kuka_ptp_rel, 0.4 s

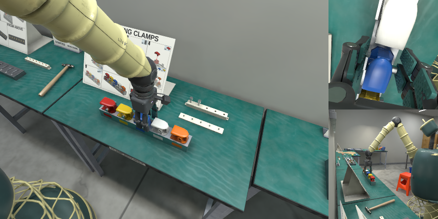R joints 152 9 3 118 -17 -36 87, 648 -247 70, 0 0 -100, -96 -27 0, 52. Torso joints 465. Base. Camera 377 -571 637, 48 42 -77, 67 -74 1

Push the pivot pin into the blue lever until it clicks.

PTP_REL {A1 -0.35, A2 -0.09, A3 0.13, A4 -0.56, A5 0.12, A6 -0.25, A7 -0.04}
GRIP(44.8)
